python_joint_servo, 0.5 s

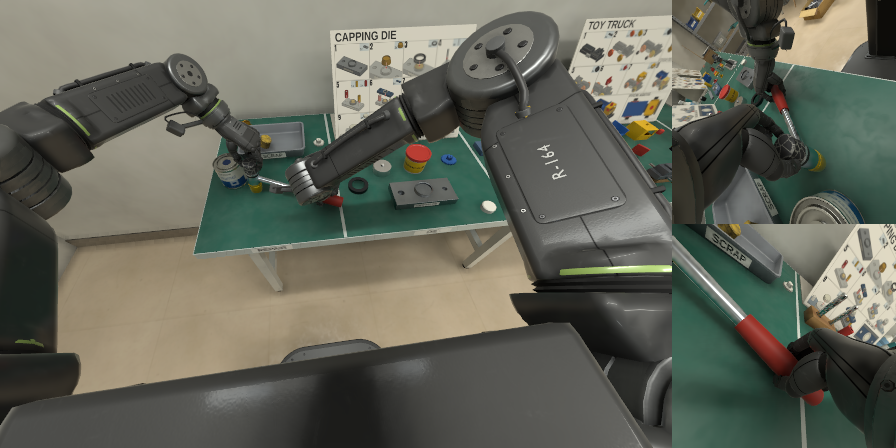R joints 107 8 -128 103 62 -69 126, 514 -21 14, 0 0 -100, 93 -36 0, 1, tips 12 33 103, 20 48 105, 5 45 104, -9 36 47, -18 35 42. L joints 95 31 -102 63 127 -76 -82, 585 149 98, 7 11 -99, 30 95 12, 17, tips 13 -19 104, 12 -61 105, 6 -37 55, -8 -34 50, -18 -33 45. Torso joints 587. Base. Camera 125 -8 494, 54 -7 -84, -13 -99 0
right.servo_j([1.860, 0.132, -2.243, 1.796, 1.090, -1.212, 2.206])
right.gripper.move(0.001)
right.move_thumb(0.012, 0.033, 0.103)
right.move_index(0.020, 0.048, 0.105)
right.move_middle(0.005, 0.045, 0.104)
right.move_ring(-0.009, 0.036, 0.047)
right.move_little(-0.018, 0.035, 0.042)
left.servo_j([1.659, 0.541, -1.776, 1.106, 2.222, -1.327, -1.436])
left.gripper.move(0.017)
left.move_thumb(0.013, -0.019, 0.104)
left.move_index(0.012, -0.061, 0.105)
left.move_middle(0.006, -0.037, 0.055)
left.move_ring(-0.008, -0.034, 0.050)
left.move_little(-0.018, -0.033, 0.045)
torso.move(0.587)
base.move(0.000, 0.000, 0.000)

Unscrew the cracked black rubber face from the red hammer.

right.servo_j([1.855, 0.131, -2.246, 1.795, 1.084, -1.209, 2.208])
right.move_thumb(0.012, 0.043, 0.099)
right.move_index(0.018, 0.039, 0.101)
right.move_middle(0.004, 0.041, 0.102)
right.move_ring(-0.009, 0.036, 0.046)
left.servo_j([1.758, 0.729, -1.904, 1.487, 1.997, -0.854, -0.697])
left.gripper.move(0.002)
left.move_thumb(0.014, -0.032, 0.101)
left.move_index(0.014, -0.045, 0.101)
left.move_middle(0.006, -0.038, 0.053)
left.move_ring(-0.008, -0.035, 0.048)
left.move_little(-0.018, -0.034, 0.044)
torso.move(0.589)
